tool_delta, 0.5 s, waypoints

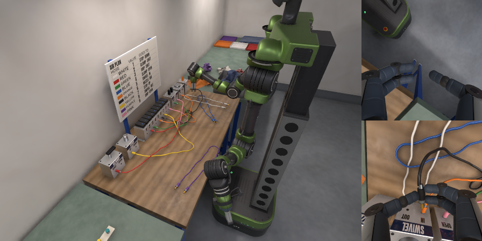R 86 871 1513, 2 100 0, -5 0 -100, 8, tips 0 -13 128, 12 12 130, -12 11 129. L 171 866 445, 17 98 3, 18 0 -98, 26, tips 0 22 130, 12 -21 131, -12 -21 131. Base. Camera 969, -2 62 78, 100 3 0

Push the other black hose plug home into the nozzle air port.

R485378545501498537492t500510494i500490494m500489494 L500500500500500500501t500500500i500500500m500500500 B500500500
